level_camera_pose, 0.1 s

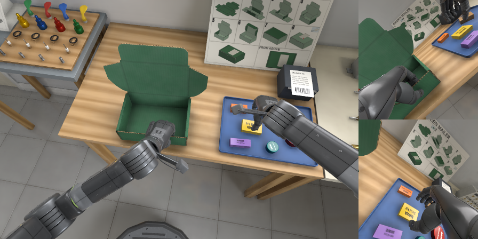R 243 641 335, 0 100 0, 25 0 97, 56, tips 15 12 124, 21 82 125, 4 83 125, -12 83 122, -28 85 109. L -45 680 278, 6 99 16, -31 17 -93, 0, tips 16 -41 124, 21 -55 126, 5 -52 125, -12 -50 120, -27 -52 109. Base. Camera 1528, -1 89 46, 100 1 0
R561660334500600500525500597056t500500500i500500500m500500500r500500500l500500500 L489670319506599516469517407000t500500500i500500500m500500500r500500500l500500500 B500500500

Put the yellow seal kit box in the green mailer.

R561666334499600500522500597056m500500499 L488670321506599516464517408000t499484493i499512495m500504498r500501500
